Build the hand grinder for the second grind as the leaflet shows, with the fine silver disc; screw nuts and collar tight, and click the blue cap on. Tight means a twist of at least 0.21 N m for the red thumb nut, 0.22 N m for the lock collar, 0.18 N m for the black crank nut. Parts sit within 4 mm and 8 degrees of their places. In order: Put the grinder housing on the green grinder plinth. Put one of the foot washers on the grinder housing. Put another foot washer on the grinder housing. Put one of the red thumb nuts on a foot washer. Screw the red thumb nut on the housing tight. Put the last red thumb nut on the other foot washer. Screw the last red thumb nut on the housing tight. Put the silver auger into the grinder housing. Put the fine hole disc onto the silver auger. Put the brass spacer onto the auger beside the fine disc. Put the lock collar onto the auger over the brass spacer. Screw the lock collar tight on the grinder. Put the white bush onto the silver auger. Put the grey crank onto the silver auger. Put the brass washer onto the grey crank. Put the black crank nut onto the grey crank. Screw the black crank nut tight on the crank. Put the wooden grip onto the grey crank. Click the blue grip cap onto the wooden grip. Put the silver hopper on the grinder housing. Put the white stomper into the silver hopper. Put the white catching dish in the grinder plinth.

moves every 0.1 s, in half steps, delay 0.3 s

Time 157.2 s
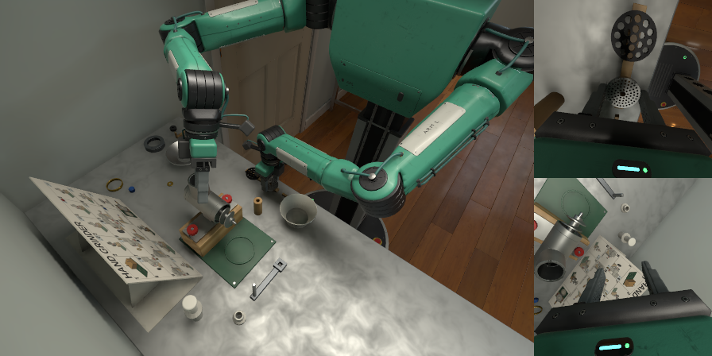C551 R468634343492589455528458414060e445603455 L508715415500600500563500578053e566632348

L502472498
L501446494504500504500
L492428475518500522500
L485420452534500540500
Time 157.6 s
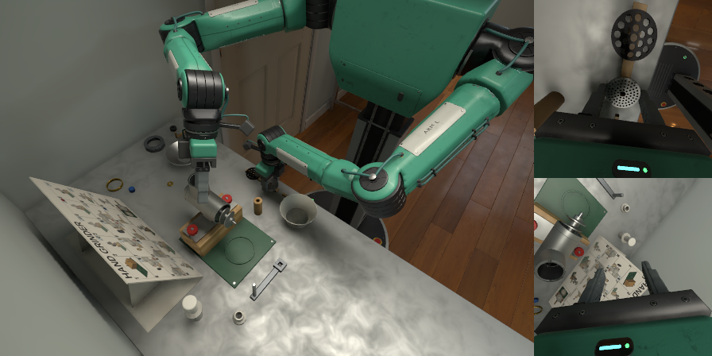C551 R468634343492589455528458414060e445603455 L508713414500600500563500578053e566631347

L484424422541500550500
L484434402541500550500
L485446390539500548500
L485454388538500546500
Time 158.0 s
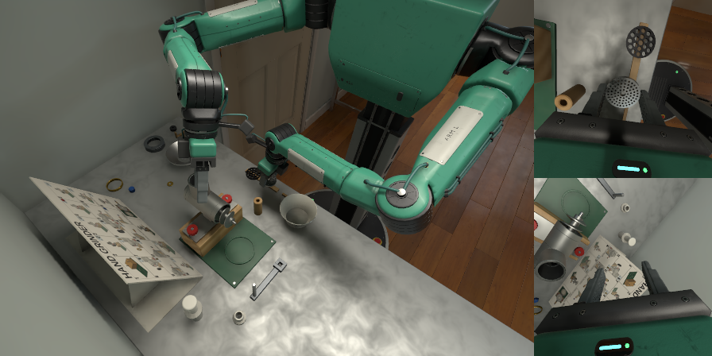C551 R468634343493589455528458414060e445603454 L505697405476595520563500578053e582627329

L486462392534500542500
L486470398529500537500
L487478412523500532500
L489482427521498528500
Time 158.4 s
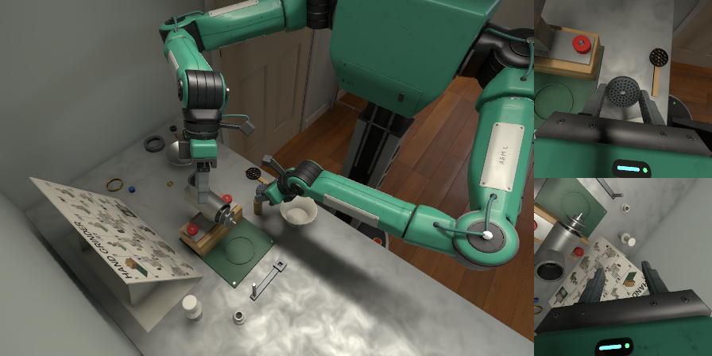C551 R469634343492589455528458414060e444603455 L501687381448573544563499577053e611628314

L490482435522498526500
L490482435522500526500
L485480428525500533500
L477476423530500539500
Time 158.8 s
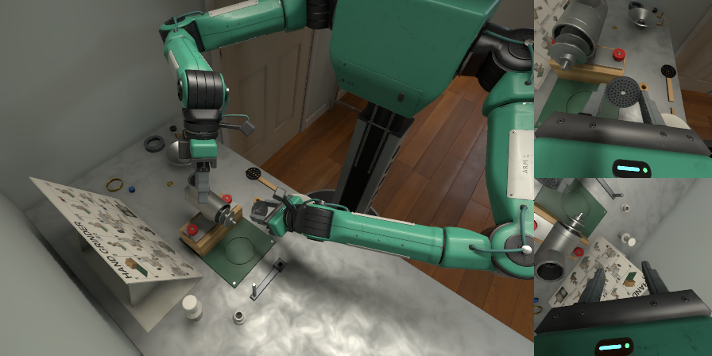C551 R469634343492589455528459414060e444603455 L498683363434552554563499578053e625636315

L468476439536500546500
L462478462536500546500
L462486496525500533500
L468490521513500515500
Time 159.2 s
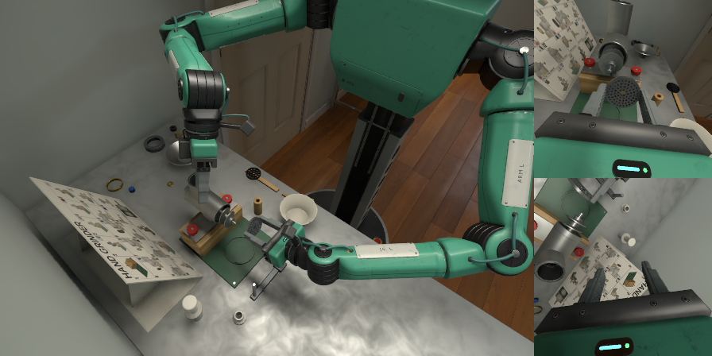C551 R469634343492589455528459414060e444603455 L494679348424519562563500577053e627654328

L480492520
L495496510
hold
hold
